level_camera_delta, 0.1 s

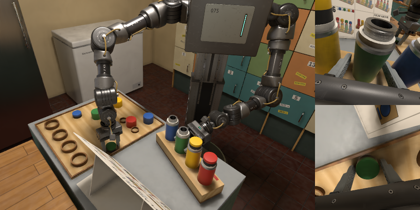R -199 763 737, 0 100 0, -82 0 -57, 61. L 134 696 698, -83 37 -42, -46 0 89, 75. Base. Camera 1550, 2 57 82, 100 -3 0

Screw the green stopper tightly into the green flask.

R500500500500500500460 L501500500500500500460 B500500500
